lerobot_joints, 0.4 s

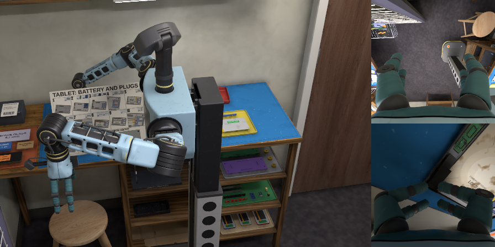R joints 52 79 -81 73 -84 64 -45, 386 -543 865, -5 7 -100, -81 -59 0, 15, tips 19 -15 109, 19 15 109, -19 15 109, -19 -15 109. L joints 0 120 20 97 123 -103 106, 388 409 1288, 0 0 -100, 0 -100 0, 112, tips 19 66 131, 19 -66 131, -19 -66 131, -19 66 131. Torso joints 793. Base. Camera 205 1411 2227, -13 -80 -59, -99 16 1
{"right_j1.pos": 51.8, "right_j2.pos": 78.8, "right_j3.pos": -81.1, "right_j4.pos": 73.3, "right_j5.pos": -84.5, "right_j6.pos": 63.8, "right_j7.pos": -44.7, "right_grip.pos": 13, "right_thumb_x.pos": 18.6, "right_thumb_y.pos": -15.3, "right_thumb_z.pos": 109.1, "right_index_x.pos": 18.6, "right_index_y.pos": 15.4, "right_index_z.pos": 109.0, "right_middle_x.pos": -18.6, "right_middle_y.pos": 15.2, "right_middle_z.pos": 108.9, "right_ring_x.pos": -18.6, "right_ring_y.pos": -15.4, "right_ring_z.pos": 108.9, "left_j1.pos": -0.4, "left_j2.pos": 120.0, "left_j3.pos": 19.7, "left_j4.pos": 97.0, "left_j5.pos": 123.0, "left_j6.pos": -102.9, "left_j7.pos": 106.2, "left_grip.pos": 100, "left_thumb_x.pos": 18.6, "left_thumb_y.pos": 66.1, "left_thumb_z.pos": 131.1, "left_index_x.pos": 18.6, "left_index_y.pos": -66.1, "left_index_z.pos": 131.0, "left_middle_x.pos": -18.6, "left_middle_y.pos": -66.1, "left_middle_z.pos": 131.0, "left_ring_x.pos": -18.6, "left_ring_y.pos": 66.1, "left_ring_z.pos": 131.0, "t1.pos": 792.9, "forward.pos": 0.0, "left.pos": 0.0, "turn_left.pos": 0.0}

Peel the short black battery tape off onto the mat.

{"right_j1.pos": 51.0, "right_j2.pos": 78.8, "right_j3.pos": -80.8, "right_j4.pos": 73.9, "right_j5.pos": -83.4, "right_j6.pos": 62.3, "right_j7.pos": -26.8, "right_grip.pos": 13, "right_thumb_x.pos": 18.6, "right_thumb_y.pos": -15.4, "right_thumb_z.pos": 108.5, "right_index_x.pos": 18.6, "right_index_y.pos": 14.9, "right_index_z.pos": 108.9, "right_middle_x.pos": -18.6, "right_middle_y.pos": 14.6, "right_middle_z.pos": 108.8, "right_ring_x.pos": -18.6, "right_ring_y.pos": -15.0, "right_ring_z.pos": 108.9, "left_j1.pos": -0.4, "left_j2.pos": 120.0, "left_j3.pos": 19.7, "left_j4.pos": 97.0, "left_j5.pos": 123.0, "left_j6.pos": -102.9, "left_j7.pos": 106.2, "left_grip.pos": 100, "left_thumb_x.pos": 18.6, "left_thumb_y.pos": 66.1, "left_thumb_z.pos": 131.1, "left_index_x.pos": 18.6, "left_index_y.pos": -66.1, "left_index_z.pos": 131.0, "left_middle_x.pos": -18.6, "left_middle_y.pos": -66.1, "left_middle_z.pos": 131.0, "left_ring_x.pos": -18.6, "left_ring_y.pos": 66.1, "left_ring_z.pos": 131.0, "t1.pos": 792.9, "forward.pos": 0.0, "left.pos": -0.1, "turn_left.pos": 0.0}
